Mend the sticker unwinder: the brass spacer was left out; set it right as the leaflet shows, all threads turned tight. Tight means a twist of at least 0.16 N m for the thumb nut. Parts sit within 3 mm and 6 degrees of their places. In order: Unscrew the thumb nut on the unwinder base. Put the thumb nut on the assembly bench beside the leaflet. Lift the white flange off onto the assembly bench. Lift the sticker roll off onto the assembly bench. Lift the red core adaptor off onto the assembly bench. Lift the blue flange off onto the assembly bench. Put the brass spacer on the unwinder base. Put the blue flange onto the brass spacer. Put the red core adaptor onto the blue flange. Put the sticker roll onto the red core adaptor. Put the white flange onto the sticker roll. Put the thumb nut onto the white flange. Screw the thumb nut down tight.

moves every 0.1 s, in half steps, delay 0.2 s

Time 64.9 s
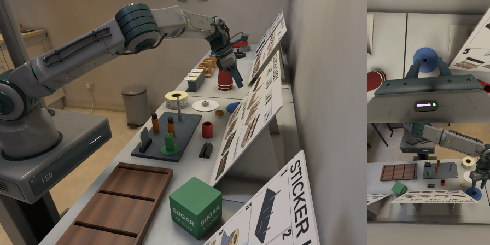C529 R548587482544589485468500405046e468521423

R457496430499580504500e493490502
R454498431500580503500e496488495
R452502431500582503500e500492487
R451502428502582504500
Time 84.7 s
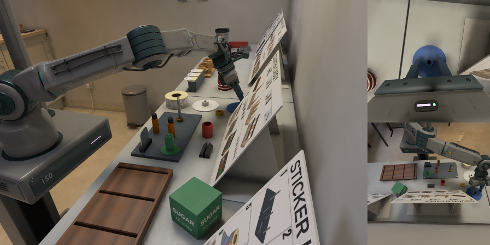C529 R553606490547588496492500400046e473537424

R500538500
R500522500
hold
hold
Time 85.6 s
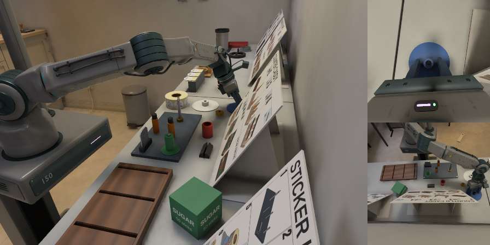C529 R553615490547588496492500400028e473541425

R498486499500500500490
R500464500500500500490
R502434501e495474494
R502410501e492464491
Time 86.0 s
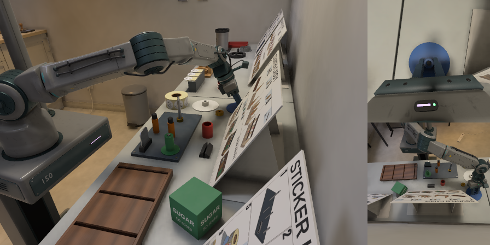C529 R553613490547588496492500400024e473539425

R495396496
R486390492
R466402485500506500500
R444420475500520500500e478432469
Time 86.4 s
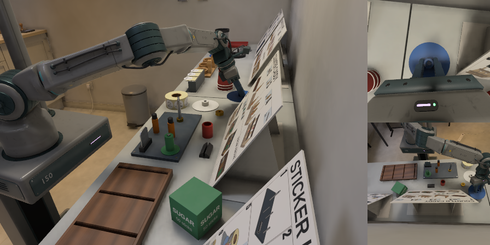C529 R552596490547588496492500400024e471530423

R421442466499532502500e476434465
R407466458499538502500
R399486454499538502500
R395496453499538502500
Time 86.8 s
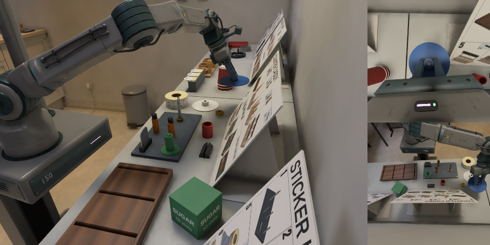C529 R538580484546588488475500403024e466516416

R395498453500538503500
R395498453500536503500e472454474
R395498453499536502500e472460477
R395498453499538502500
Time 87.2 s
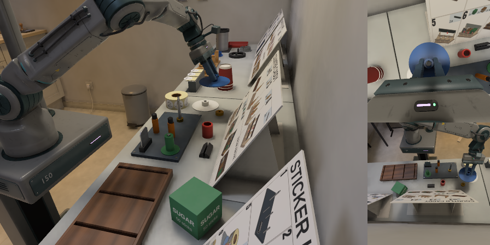C529 R517580475542588478452501413024e460504410

R398500456499538502500
R401506458499538502500
R421518468499530502500
R452532481
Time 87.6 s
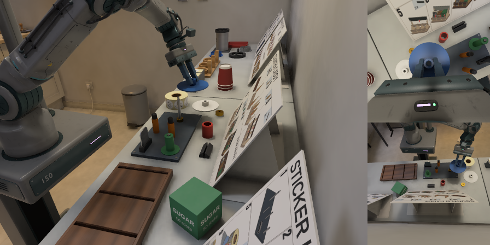C529 R499580467536588469434501425024e453496407

R480534490500506503500e511512498
R492522497
R498506499
hold
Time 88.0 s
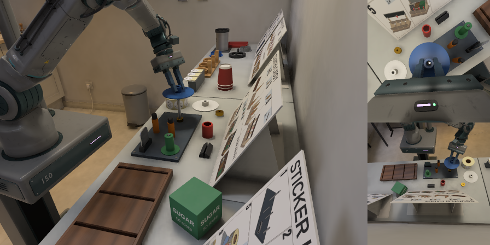C529 R490585464532588465426500433024e454496407

hold
R500510500
R500518500
R500526500
